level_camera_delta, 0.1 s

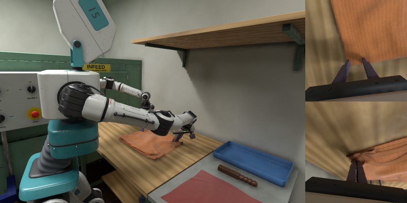R 174 471 1002, -15 79 60, -97 0 -24, 4. L -42 475 1180, 0 100 0, -71 0 -70, 49. Base. Camera 1257, 1 21 98, 100 -3 0

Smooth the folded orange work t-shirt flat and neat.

R500501500500500500503 L499502500500500500500 B500500500
